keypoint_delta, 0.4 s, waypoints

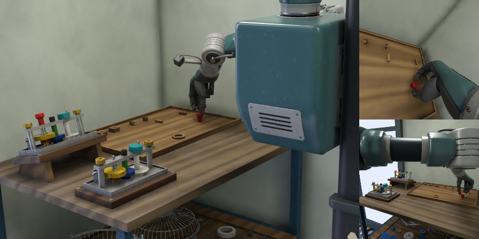R 47 466 1771, 0 100 0, -28 0 96, 31, tips 15 24 124, 24 70 125, 6 70 125, -10 40 66, -21 39 59. Camera 518, -1 27 96, 100 3 0

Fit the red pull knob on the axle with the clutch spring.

R500512500502501496500501505t500499500i500500500m500500500r500500500l500500500
